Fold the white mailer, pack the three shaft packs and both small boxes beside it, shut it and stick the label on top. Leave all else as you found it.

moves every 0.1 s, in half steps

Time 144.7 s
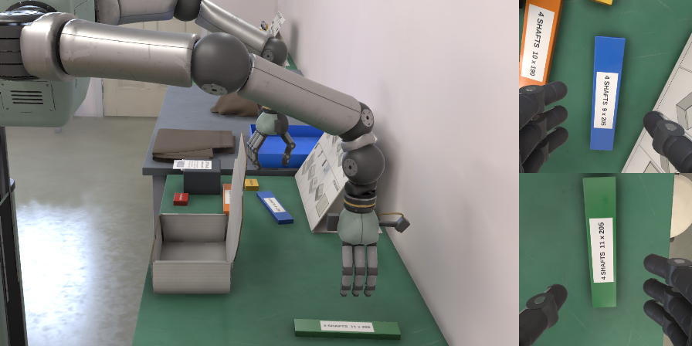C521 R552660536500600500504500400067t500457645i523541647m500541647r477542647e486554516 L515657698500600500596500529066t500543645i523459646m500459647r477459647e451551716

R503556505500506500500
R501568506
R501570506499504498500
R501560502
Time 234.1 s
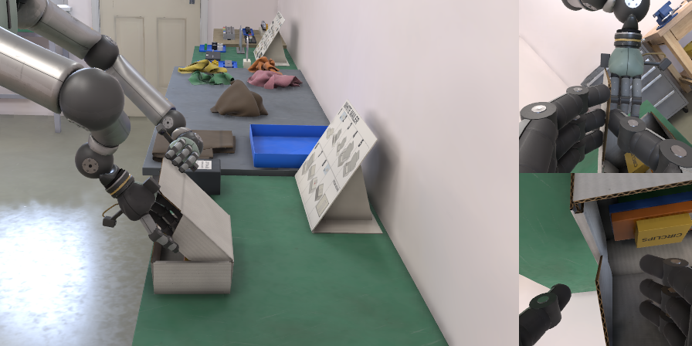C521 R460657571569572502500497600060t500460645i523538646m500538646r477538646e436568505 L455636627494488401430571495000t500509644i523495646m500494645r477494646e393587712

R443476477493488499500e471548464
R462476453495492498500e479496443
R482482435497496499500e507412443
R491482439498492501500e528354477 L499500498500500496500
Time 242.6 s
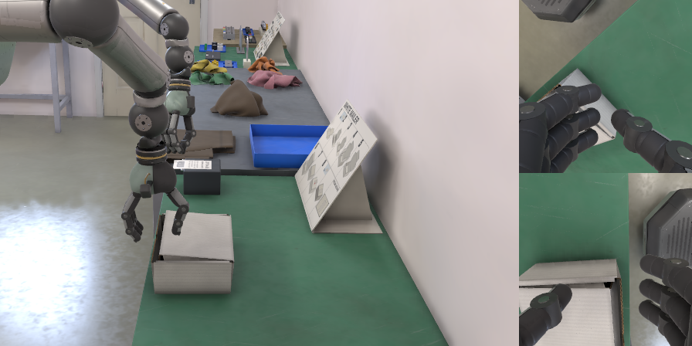C521 R454647555504600500400504493059t500461645i523538646m500538646r477537646e436533495 L453638666502594466566524571009t500514645i523487647m500488646r477487647e394535725

R503476391500500504500e446500409
R503478400500500504500e446508416
R502482421498500505500e460506445
R501488449e476500470
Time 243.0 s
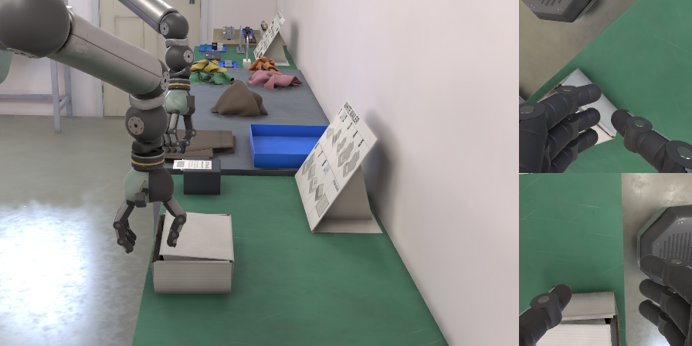C521 R454642534500600501400500493059t500461645i523538646m500538646r477537646e424533477 L453638665502594466566524571009t500514645i523487647m500488646r477487647e394535725

R501496477
hold
hold
hold
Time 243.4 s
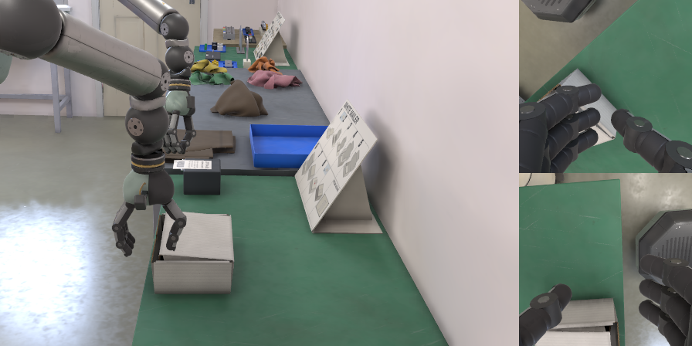C521 R455642531500600500400500493059t500461645i523538646m500538646r477537646e422534475 L453638666502594466566524571009t500514645i523487647m500488646r477487647e394535725

R499500514
R502504533501500497500
R508510564
R512514592500500496500
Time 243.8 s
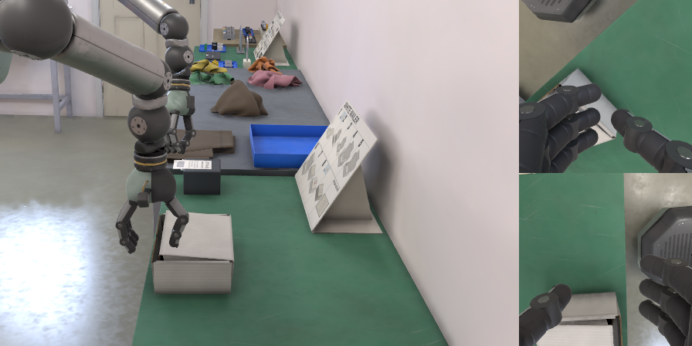C521 R456643538501600500400501493059t500461645i523538646m500538646r477537646e427535480 L453638665502594466566524571009t500514645i523487647m500488646r477487647e394535725

R514516607500500496500e558510591
R512516612502500495500
R512516612501500493500
R512516608
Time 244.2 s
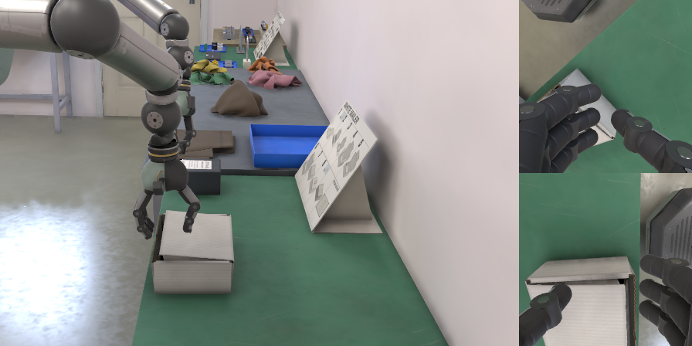C521 R460647562505600500400505493059t500461645i523538646m500538646r477537646e439538501 L453638666502594466566524571009t500514645i523487647m500488646r477487647e394535725

R513516610502500495500
R513518610502500495500e525520605
R513518610502500495500e519520608
R512520603502500495500e508524601
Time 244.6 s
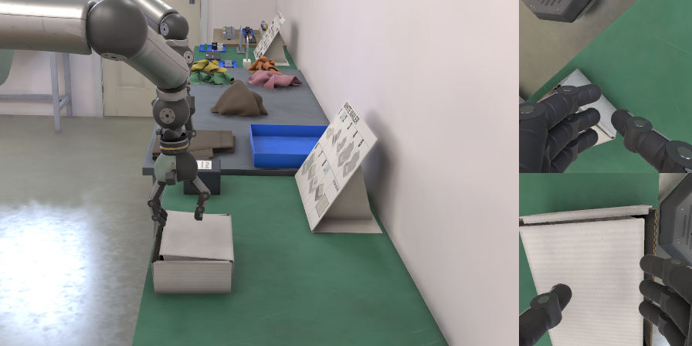C521 R463651587508600500400508493059t500461645i523538646m500538646r477537646e444542524 L453638666502594466566524571009t500514645i523487647m500488646r477487647e394535725

R510532575502500495500
R505546541
R501548513501500497500
R500540500
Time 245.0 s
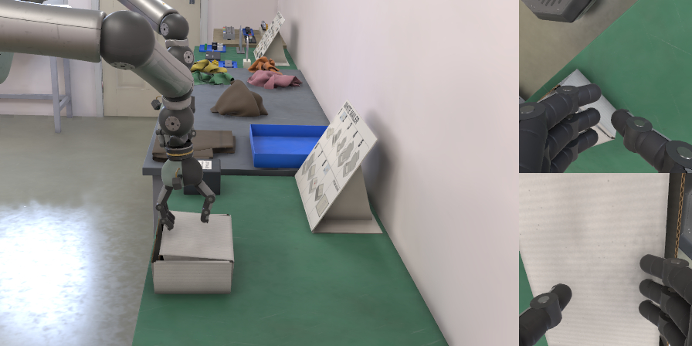C521 R465660598510600500401510494059t500461645i523538646m500538646r477537646e445549536 L453638666502594466566524571009t500514645i523487647m500488646r477487647e394535725

R498532497
R496524497
R497522499
R499526498i500501501m500502501r500502501
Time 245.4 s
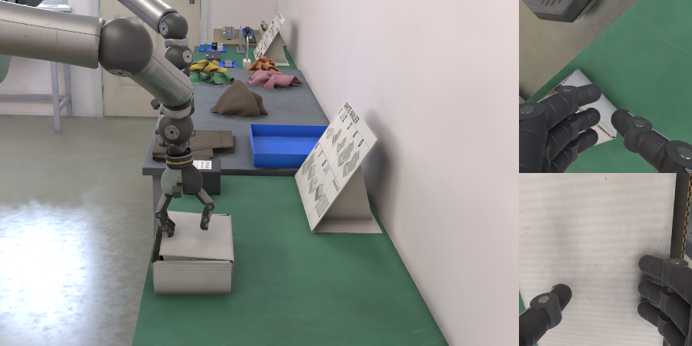C521 R465664598509600500401509493058t500461645i523537646m500536646r477536645e444552537 L453638666502594466566524571009t500514645i523487647m500488646r477487647e395535725

hold
Ri500502502r500504502
Rm500503502
R499524498i500503502m500504502r500505502
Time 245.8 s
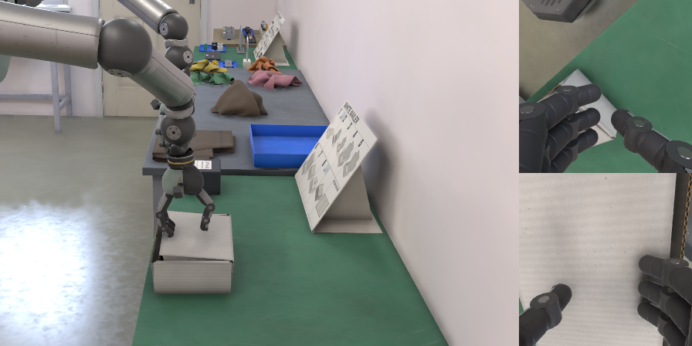C521 R465664598508600500401508493058t500461645i523537646m500536646r477536646e444552537 L453638666502594466566524571009t500514645i523487647m500488646r477487647e395535725

hold
Rm500504502r500505502
R497522499
R495512498501500490500i500503502m500504502r500505502
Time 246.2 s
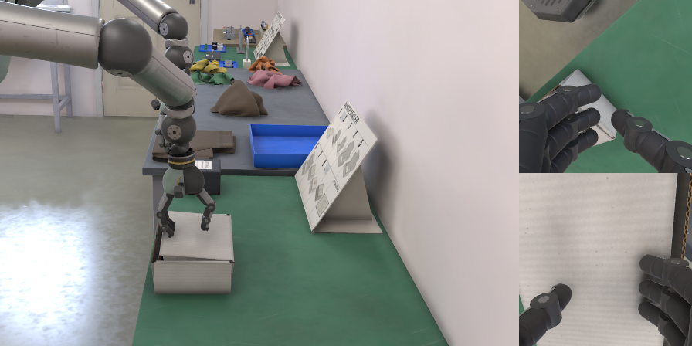C521 R465663598508600500401508493059t500461645i523538646m500537646r477537646e444552537 L453638666502594466566524571009t500514645i523487647m500488646r477487647e395535725

R487500498501500486500m500504502r500505502
R476486498501502481500r500506502
R463474495503502477500m500505501
R453480494501500474500i500501500m500503500
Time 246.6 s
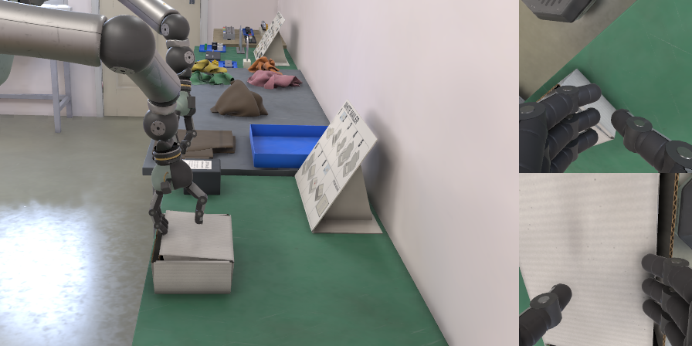C521 R460660598521598501402521494062t500461645i523540648m500541648r477542648e445550534 L453639666502594466566525571009t500514645i523487647m500488646r477487647e394535725

R453496494501500474500i500499499m500499499r500498499
R470516496502500483500i500498499m500497499r500496498e500510512
R490524499501500493500
R506518499
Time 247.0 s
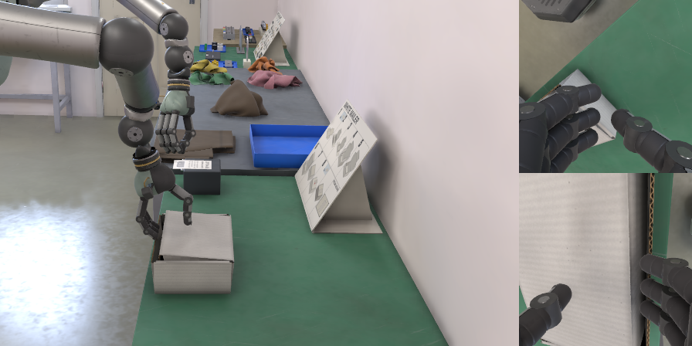C521 R455663598531595502405531494060t500460645i523538647m500539647r477538647e444552536 L453638666502594466566524571009t500514645i523487647m500488646r477487647e394535725

R513506499
R512502498
R510498497
R508494498
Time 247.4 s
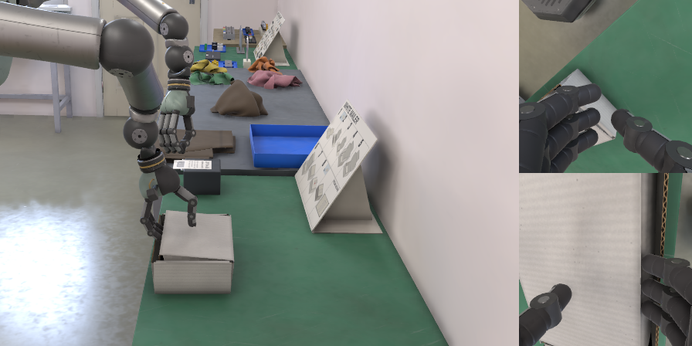C521 R458664598530595502405530494062t500460645i523540647m500540647r477540646e444552536 L453638666502594466566524571009t500514645i523487647m500488646r477487647e394535725

R506490499
R505482497m500497499r500497500
R507476496i500497499
R508472498i500496499m500496499r500496500
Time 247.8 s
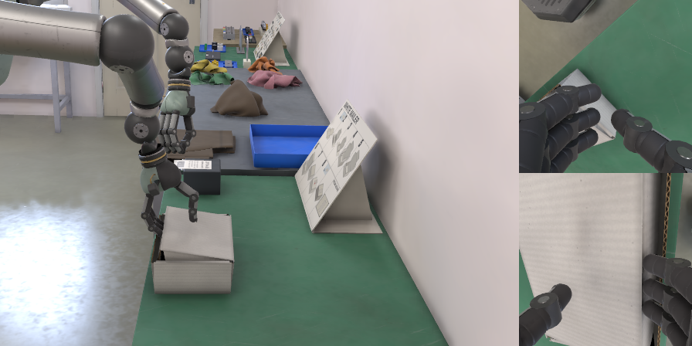C521 R458660598530595502405530494062t500460645i523540647m500540646r477540646e445550535 L453638666502594466566524571009t500514645i523487647m500488646r477487647e394535725

R511468499
R511466499i500496500m500495500r500495500
R512466498i500495500m500495500
R512468498m500495500r500495500
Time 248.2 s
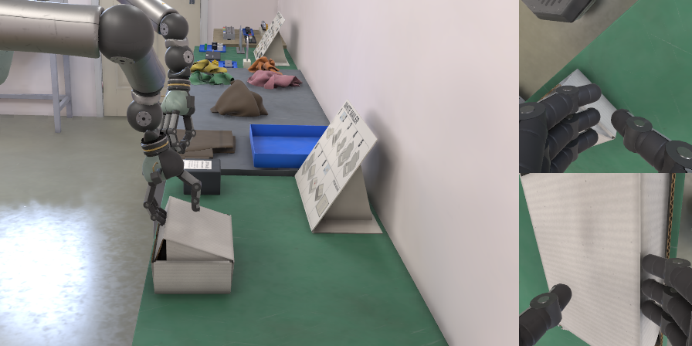C521 R460653598530595502405530494061t500460645i523539646m500539646r477540646e445546534 L453638666502594466566524571009t500514645i523487647m500488646r477487647e394535725

R512470498m500495500r500495500
R511476499m500495500r500495500
R508484498i500496500m500495500
R508492498i500496500r500495500
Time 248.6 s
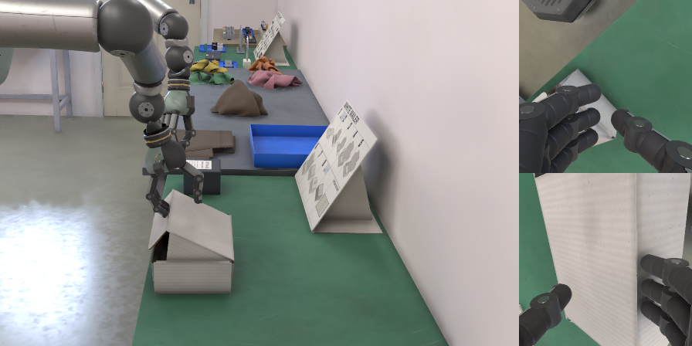C521 R461649598530595502405530494060t500460645i523538646m500538647r477539647e445543533 L453638666502594466566524571009t500514645i523487647m500488646r477487647e394535725

Rr500495500
Ri500496500
Rm500495500r500494500
R503498498
R501490497
R498478497
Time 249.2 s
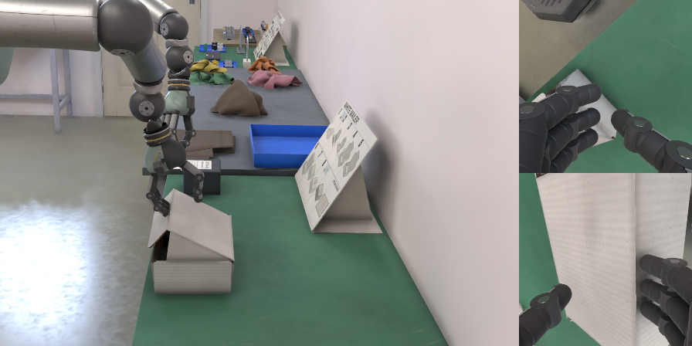C521 R461648598530595502405530494059t500460645i523537647m500537647r477537647e445542533 L453638666502594466566524571009t500514645i523487647m500488646r477487647e394535725

R493466495
R483456494i500502500m500501500r500501500e498464492
R475448484499500503500i500503500m500503500r500503500
R474448471498498505500r500504500
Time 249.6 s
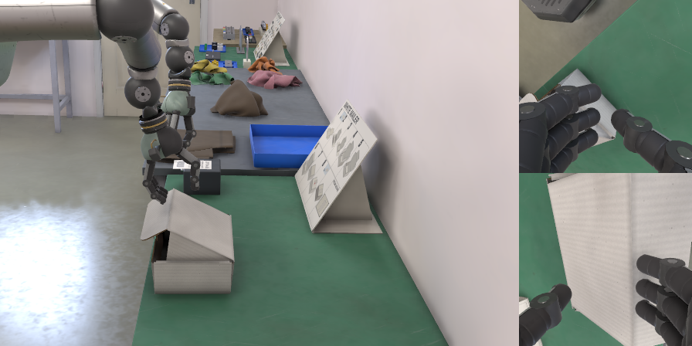C521 R459640596530595501405530494057t500460645i523536647m500535647r477535647e445535531 L453638666502594466566525571009t500514645i523487647m500488646r477487647e394535725

R475456455499494507500m500503500
R473468439497488506500
R473486419491474500500
R472504401485458494500r500501500
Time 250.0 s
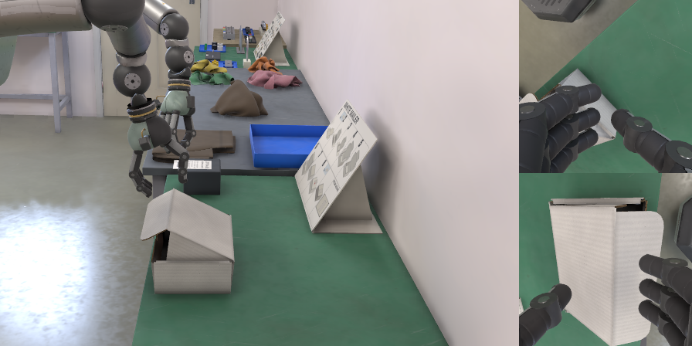C521 R453633584527596501405527482059t500460645i523537647m500538647r477537647e443530518 L453638666502594466566524571009t500514645i523487647m500488646r477487647e394535725

R473516394483450491500
R471522390481444490500e475502411
R474530400477438488500e476510424
R476538417472432483500e481518446
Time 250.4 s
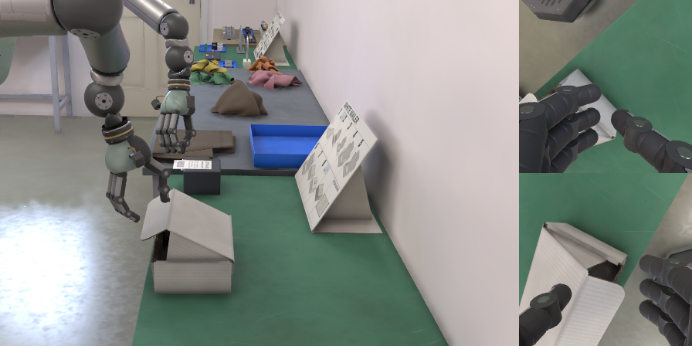C521 R447638561534594501424528441060t500460645i523537647m500538647r477538647e438531500 L453638666502594466566524571009t500514645i523487647m500488646r477487647e394535725

R482548439466426480500e490548466
R484554456462422478500e489580465
R487550468465430478500e485584465
R489540476470442480500e482560471
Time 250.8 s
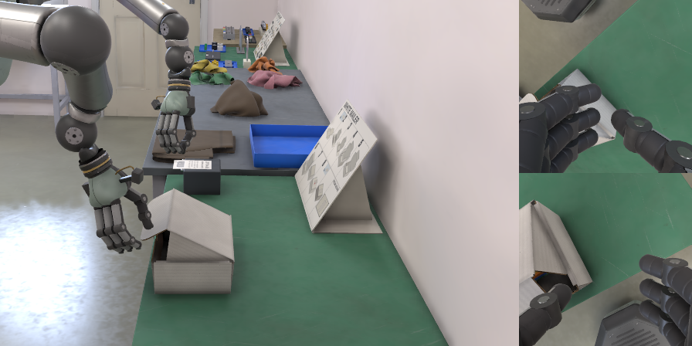C521 R445648551548588500470516406060t500460645i523538647m500538647r477538647e435544492 L453639666502594466566524571009t500514645i523487647m500488646r477487647e394535725

R490536483474448482500
R492530486479458487500e475524459
R491524489483468491500e473518456
R495512491492482493500e478504469
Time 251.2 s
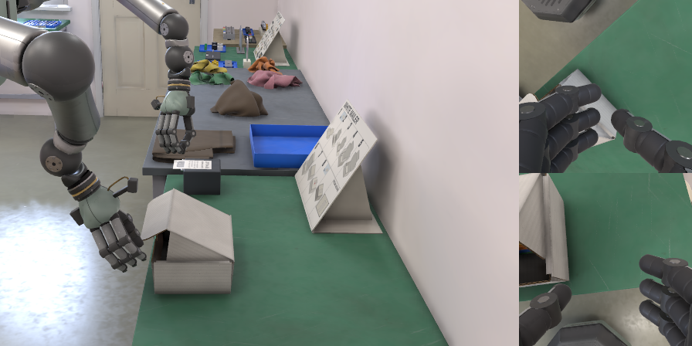C521 R443655548556583503503501400060t500460645i523538647m500538647r477538647e430551484 L453638666502594466566524571009t500514645i523487647m500488646r477487647e394535725

R498502497498494497500e490498487
hold
hold
hold
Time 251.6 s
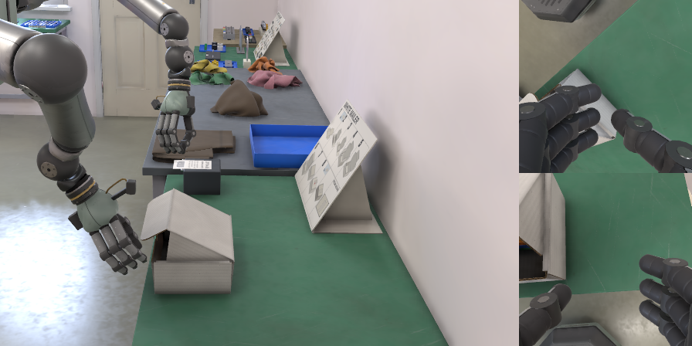C521 R443656547557582503506500400060t500460645i523538647m500538647r477538647e429551483 L453638666502594466566524571009t500514645i523487647m500488646r477487647e394535725

hold
L496504493489500501500t500504500i500497500m500496500r500497500e497520502
L491514484473500506500t500507500i500493500m500493500r500493500e489538509
L485530474449498510500t500510500i500490500m500490500r500490500
